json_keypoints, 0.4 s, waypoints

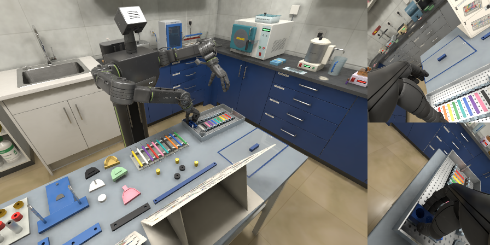R 461 64 26, -2 -16 -99, 23 96 -16, 23, tips 13 20 104, 20 56 105, 5 56 105, -8 35 47, -18 35 43. L 540 181 228, 0 0 -100, -100 0 0, 81, tips 13 10 103, 18 -89 104, 3 -90 105, -11 -90 102, -24 -88 86. Base. Camera 1005 -582 647, -55 59 -60, 73 68 0
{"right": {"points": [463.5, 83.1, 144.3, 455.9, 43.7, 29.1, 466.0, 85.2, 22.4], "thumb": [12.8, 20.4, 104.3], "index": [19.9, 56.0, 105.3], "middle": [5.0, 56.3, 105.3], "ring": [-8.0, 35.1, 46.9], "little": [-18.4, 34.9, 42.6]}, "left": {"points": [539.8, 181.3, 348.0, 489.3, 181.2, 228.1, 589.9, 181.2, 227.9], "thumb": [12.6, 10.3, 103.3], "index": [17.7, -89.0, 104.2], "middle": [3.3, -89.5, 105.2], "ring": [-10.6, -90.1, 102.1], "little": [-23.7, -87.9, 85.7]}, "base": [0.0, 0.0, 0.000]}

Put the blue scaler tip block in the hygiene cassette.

{"right": {"points": [462.6, 70.9, 144.1, 458.8, 52.1, 24.8, 465.4, 79.8, 23.6], "thumb": [13.6, 34.9, 100.3], "index": [19.0, 48.0, 103.3], "middle": [4.9, 49.5, 103.0], "ring": [-8.1, 34.8, 47.1], "little": [-18.1, 34.9, 42.5]}, "left": {"points": [539.4, 181.5, 348.2, 488.9, 181.4, 228.3, 589.5, 181.4, 228.1]}}
